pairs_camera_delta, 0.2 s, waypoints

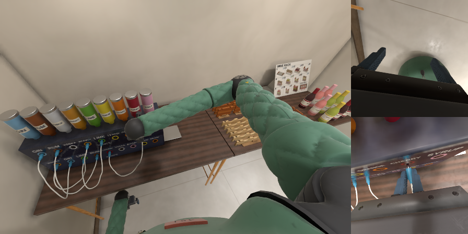R -190 102 742, -15 25 96, 96 -21 20, 13. L -341 658 1004, 0 69 72, 96 -20 19, 110. Base. Camera 1610, 0 -69 -72

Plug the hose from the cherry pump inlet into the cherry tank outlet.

R: position x=-2 y=-4 z=+4 rotation rx=+0.1 ry=-0.2 rz=+0.0 grip=-12 | L: position x=+0 y=+0 z=+0 | base forward=+0 left=+0 turn_left=+0.0
